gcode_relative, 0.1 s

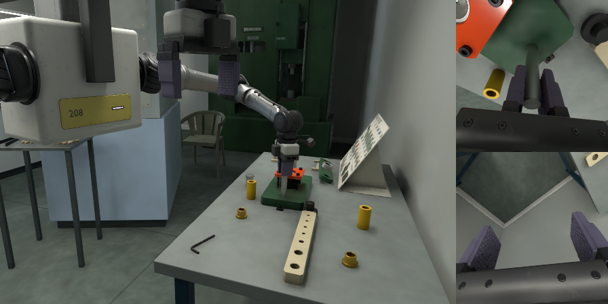R 504 -125 1258, 0 0 -100, 30 96 0, 94. L 416 478 945, 0 0 -100, 69 -72 0, 20. Base. Camera 791 -517 1288, -50 82 -26, 85 52 1

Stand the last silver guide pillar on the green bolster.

T2 G91 G1 X0.0 Y-0.1 Z-1.7 A0.0 B0.0 C0.0 S0.2
